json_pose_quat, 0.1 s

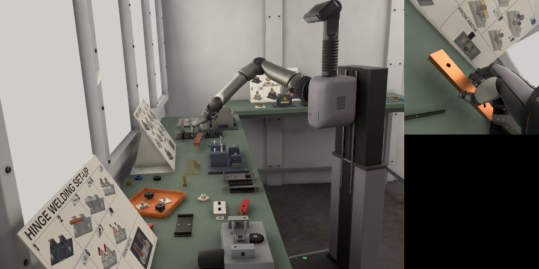R 554 -400 901, 2 -1 -100, 95 -31 2, 24, tips 14 20 104, 20 57 105, 4 57 105, -10 56 102. Base. Camera 953 1425 1403, -22 -94 -25, -97 24 -5
{"arm": {"position": [0.554, -0.400, 0.901], "rotation": [0.009, 0.809, 0.587, 0.004], "gripper": 0.024, "thumb": [0.014, 0.020, 0.104], "index": [0.020, 0.057, 0.105], "middle": [0.004, 0.057, 0.105], "ring": [-0.010, 0.056, 0.102]}, "base": [0.000, 0.000, 0.000]}

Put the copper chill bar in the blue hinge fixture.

{"arm": {"position": [0.553, -0.399, 0.903], "gripper": 0.009, "thumb": [0.016, 0.056, 0.088], "index": [0.017, 0.035, 0.097], "middle": [0.004, 0.046, 0.101], "ring": [-0.011, 0.052, 0.101]}}
